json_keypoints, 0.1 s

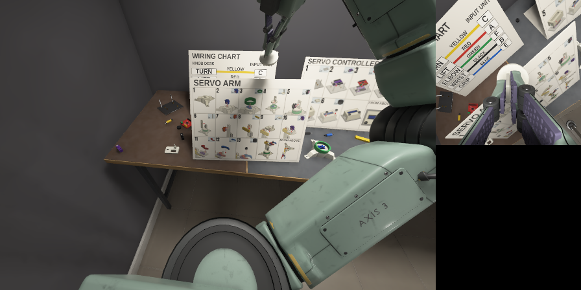R 708 -83 371, 47 -8 -88, -59 -77 -25, 5. Base. Camera 234 8 481, 66 7 -75, 10 -99 0
{"arm": {"points": [651.1, -74.1, 475.8, 715.4, -73.5, 373.7, 700.7, -92.9, 367.4]}, "base": [0.0, 0.0, 0.000]}

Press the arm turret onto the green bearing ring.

{"arm": {"points": [646.1, -128.2, 476.0, 708.0, -137.5, 373.1, 694.7, -151.7, 368.3]}, "base": [0.0, -0.1, 0.000]}
